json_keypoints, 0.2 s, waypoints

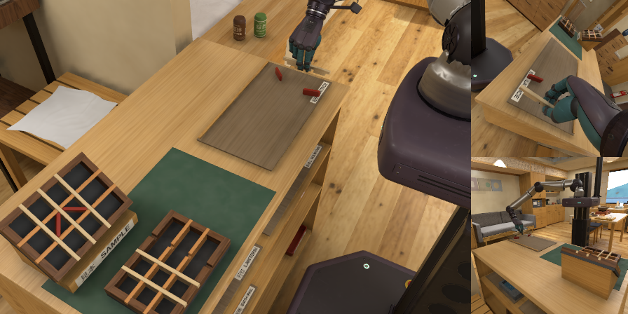R 447 -372 51, 0 0 -100, 6 100 0, 5, tips 15 37 124, 24 56 125, 7 56 125, -10 41 59, -22 40 54. Base. Camera 120 689 810, 32 -61 -73, -88 -47 0
{"arm": {"points": [446.9, -372.6, 171.1, 446.6, -384.6, 51.1, 447.9, -360.1, 51.1], "thumb": [15.3, 36.6, 124.1], "index": [23.9, 56.2, 125.0], "middle": [6.8, 56.2, 125.1], "ring": [-10.3, 41.4, 59.2], "little": [-21.6, 40.4, 53.6]}, "base": [0.0, 0.0, 0.000]}

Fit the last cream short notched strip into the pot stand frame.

{"arm": {"points": [447.0, -327.5, 184.2, 446.7, -337.2, 64.2, 447.7, -317.2, 64.3], "thumb": [16.1, 42.9, 122.3], "index": [23.3, 53.5, 124.1], "middle": [6.5, 53.3, 124.0], "ring": [-10.5, 41.6, 59.1], "little": [-20.9, 40.5, 54.1]}, "base": [-0.1, 0.0, 0.000]}
